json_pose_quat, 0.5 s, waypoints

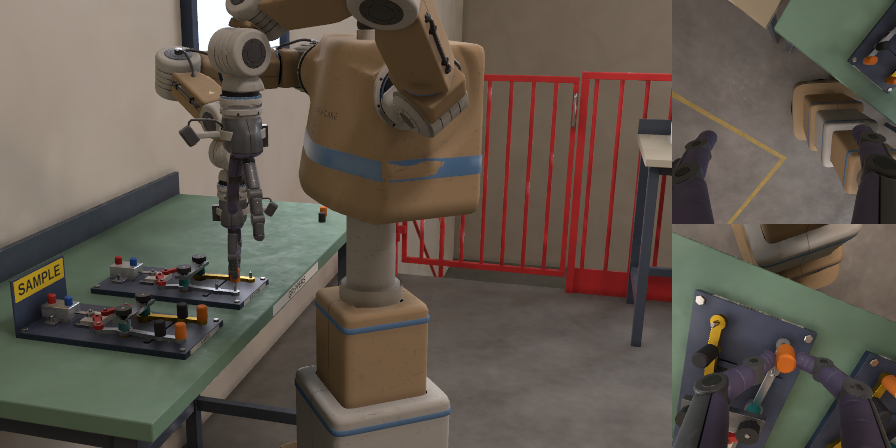R 255 -98 931, 0 0 -100, 33 95 0, 15, tips 0 -15 146, 0 17 146. L 338 316 1153, 0 0 -100, 0 -100 0, 126, tips 0 75 146, 0 -74 147. Base. Camera 628 1453 1472, -34 -90 -27, -93 35 0
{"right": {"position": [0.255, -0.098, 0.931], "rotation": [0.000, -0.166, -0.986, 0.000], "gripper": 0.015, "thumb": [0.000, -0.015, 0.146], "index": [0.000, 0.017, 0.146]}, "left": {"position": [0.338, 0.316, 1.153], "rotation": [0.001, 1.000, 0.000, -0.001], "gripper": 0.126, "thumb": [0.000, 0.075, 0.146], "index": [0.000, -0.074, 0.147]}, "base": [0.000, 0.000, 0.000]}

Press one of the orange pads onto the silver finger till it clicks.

{"right": {"position": [0.255, -0.102, 0.922], "rotation": [0.002, -0.166, -0.986, 0.001], "gripper": 0.000, "thumb": [0.000, -0.009, 0.144], "index": [0.000, 0.010, 0.144]}, "left": {"position": [0.338, 0.316, 1.152], "rotation": [0.000, 1.000, 0.000, 0.000]}}
